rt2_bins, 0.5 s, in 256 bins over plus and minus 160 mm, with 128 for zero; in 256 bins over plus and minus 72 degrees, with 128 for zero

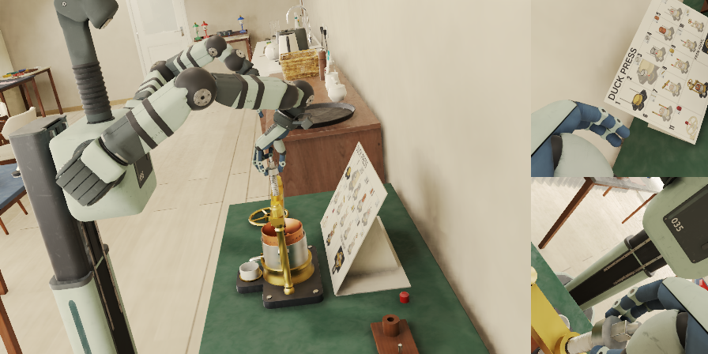R 454 0 322, 0 0 -100, -99 -11 0, 25, tips 13 20 104, 20 57 105, 5 58 105, -9 34 52. L 454 371 379, 0 0 -100, -91 42 0, 44, tips 13 -11 105, 20 -67 105, 6 -68 105, -8 -34 56. Base. Camera 517 -1233 759, -6 94 -34, 99 1 -15

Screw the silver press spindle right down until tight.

0 128 127 127 128 128 49 224 128 128 128 128 128 128 128 128 128 128 128 126 128 128 128 128 128 128 117 128 128 128 128 128 128 128 128 128 128 128 128 128 128 128
